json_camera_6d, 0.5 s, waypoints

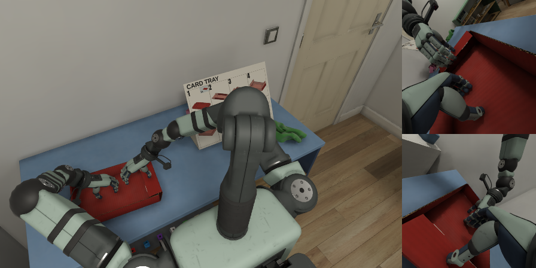R -245 172 1019, -13 73 67, -91 18 -37, 72, tips 13 -9 102, 17 76 105, 3 76 105, -10 77 102. L -363 230 1036, 1 69 72, -86 37 -35, 46, tips 13 -11 105, 17 -69 105, 3 -70 105, -11 -70 102. Base. Camera 911, 0 -71 -71
{"right": {"position": [-0.245, 0.172, 1.019], "rotation": [0.385, 0.657, -0.648, -0.914, 0.175, -0.366], "gripper": 0.072, "thumb": [0.013, -0.009, 0.102], "index": [0.017, 0.076, 0.105], "middle": [0.003, 0.076, 0.105], "ring": [-0.010, 0.077, 0.102]}, "left": {"position": [-0.363, 0.230, 1.036], "rotation": [0.515, 0.618, -0.595, -0.857, 0.375, -0.353], "gripper": 0.046, "thumb": [0.013, -0.011, 0.105], "index": [0.017, -0.069, 0.105], "middle": [0.003, -0.070, 0.105], "ring": [-0.011, -0.070, 0.102]}, "base": [0.000, 0.000, 0.000]}

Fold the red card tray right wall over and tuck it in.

{"right": {"position": [-0.225, 0.151, 1.012], "rotation": [0.390, 0.651, -0.651, -0.854, -0.008, -0.521], "gripper": 0.081, "thumb": [0.013, -0.013, 0.101], "index": [0.017, 0.081, 0.105], "middle": [0.003, 0.081, 0.105], "ring": [-0.010, 0.081, 0.102]}, "left": {"position": [-0.360, 0.238, 1.042], "rotation": [0.509, 0.607, -0.609, -0.860, 0.393, -0.327], "gripper": 0.033, "thumb": [0.016, -0.017, 0.104], "index": [0.017, -0.069, 0.105], "middle": [0.003, -0.070, 0.105], "ring": [-0.011, -0.070, 0.102]}, "base": [0.000, 0.000, -0.001]}
